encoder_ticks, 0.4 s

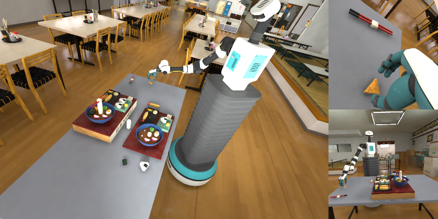R joints 9 33 67 12 -48 37, 447 -559 810, 0 0 -100, 77 -63 0, 43, tips 15 18 125, 24 76 126, 6 75 126, -10 40 66, -21 39 59. Torso joints 439. Base. Camera 800 791 1602, -30 -71 -64, -95 25 17
2149,2428,2813,2180,1502,2468,43,15,18,125,24,76,126,6,75,126,-10,40,66,-21,39,59,439,0,0,2048

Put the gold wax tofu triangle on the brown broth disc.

2182,2398,2713,2160,1572,2447,43,15,18,125,24,76,126,6,75,125,-10,40,66,-21,39,59,439,0,0,2048
